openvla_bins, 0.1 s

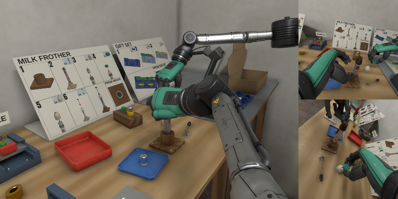R 76 -1 824, 2 94 34, -78 23 -58, 17, tips 15 29 124, 24 62 126, 6 62 125, -10 43 56, -22 41 51. L 56 23 622, 13 35 93, 94 24 -23, 40, tips 16 -19 124, 24 -74 125, 7 -74 125, -10 -41 66, -22 -39 60. Base. Camera 383, -2 -94 -34

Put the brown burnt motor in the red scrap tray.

128 128 128 128 128 128 6 128 128 128 128 128 128 128 128 128 128 128 128 128 128 128 128 123 126 118 132 134 107 128 128 128 128 128 128 128 128 128 128 128 128 128 128 128 128 128 128
